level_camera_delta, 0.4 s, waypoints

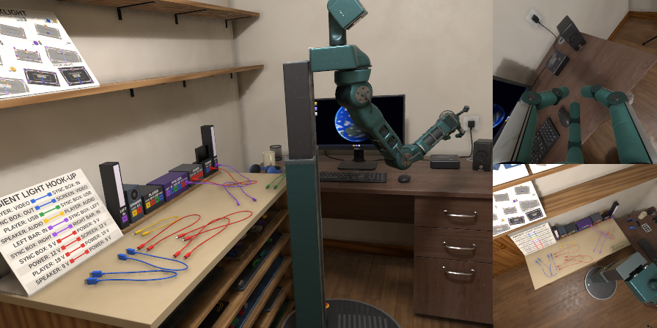R 917 420 1870, 47 61 63, -13 76 -64, 23, tips 0 -20 153, 17 10 153, -17 10 153. Base. Camera 1426, -2 25 97, 100 9 0

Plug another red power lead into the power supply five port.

R500500501500500500499i500500500m499500499 B500500550
